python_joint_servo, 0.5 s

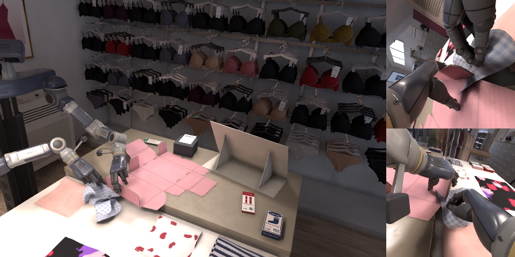R joints 26 63 -79 90 23 -67 86, 609 -25 31, 23 36 -90, 95 -26 14, 0, tips 19 65 118, 25 68 125, 4 66 124, -10 43 56, -22 42 51. L joints 6 62 -39 46 62 -48 -58, 729 6 29, 44 -9 -89, -39 88 -29, 86, tips 8 7 124, 24 -93 126, 7 -95 126, -10 -41 59, -21 -40 54. Torso joints 517. Base. Camera 1460 -783 820, -40 82 -41, 88 46 7
right.servo_j([0.452, 1.104, -1.384, 1.565, 0.404, -1.168, 1.501])
right.gripper.move(0.000)
right.move_thumb(0.019, 0.065, 0.118)
right.move_index(0.025, 0.068, 0.125)
right.move_middle(0.004, 0.066, 0.124)
right.move_ring(-0.010, 0.043, 0.056)
right.move_little(-0.022, 0.042, 0.051)
left.servo_j([0.102, 1.080, -0.676, 0.797, 1.083, -0.840, -1.012])
left.gripper.move(0.086)
left.move_thumb(0.008, 0.007, 0.124)
left.move_index(0.024, -0.093, 0.126)
left.move_middle(0.007, -0.095, 0.126)
left.move_ring(-0.010, -0.041, 0.059)
left.move_little(-0.021, -0.040, 0.054)
torso.move(0.517)
base.move(0.000, 0.000, 0.000)

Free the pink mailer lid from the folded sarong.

right.servo_j([0.519, 1.103, -1.406, 1.643, 0.415, -1.188, 1.502])
right.move_thumb(0.018, 0.076, 0.111)
right.move_index(0.022, 0.056, 0.122)
right.move_middle(0.005, 0.056, 0.119)
right.move_ring(-0.010, 0.043, 0.055)
right.move_little(-0.021, 0.041, 0.051)
left.servo_j([0.101, 1.068, -0.667, 0.788, 1.105, -0.830, -1.039])
left.gripper.move(0.085)
left.move_thumb(0.015, 0.005, 0.125)
left.move_middle(0.006, -0.096, 0.126)
left.move_ring(-0.010, -0.041, 0.062)
left.move_little(-0.021, -0.039, 0.057)
torso.move(0.516)
